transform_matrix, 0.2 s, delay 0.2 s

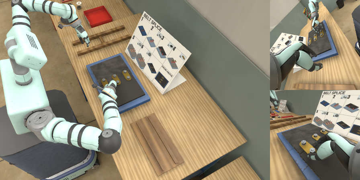R 444 -36 910, -25 59 -77, 92 39 0, 17, tips 13 19 105, 13 60 105, 6 37 62. L 426 247 1000, 0 -1 -100, -43 90 -1, 17, tips 13 -19 104, 13 -60 105, 5 -37 62. Base. Camera 287 -716 1887, 25 50 -83, 90 -44 0
right matrix: -0.298 0.921 -0.250 0.444 0.707 0.389 0.591 -0.036 0.642 0.000 -0.767 0.910; gripper: 0.017; thumb: 0.013 0.019 0.105; index: 0.013 0.060 0.105; middle: 0.006 0.037 0.062
left matrix: -0.903 -0.430 0.003 0.426 -0.430 0.903 -0.006 0.247 0.000 -0.007 -1.000 1.000; gripper: 0.017; thumb: 0.013 -0.019 0.104; index: 0.013 -0.060 0.105; middle: 0.005 -0.037 0.062
base: 0.000 0.000 0.000

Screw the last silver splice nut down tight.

right matrix: -0.298 0.921 -0.250 0.444 0.707 0.389 0.591 -0.036 0.642 -0.001 -0.767 0.907
left matrix: -0.903 -0.430 0.003 0.427 -0.430 0.903 -0.006 0.247 0.000 -0.006 -1.000 1.000; thumb: 0.013 -0.018 0.104; middle: 0.005 -0.036 0.062
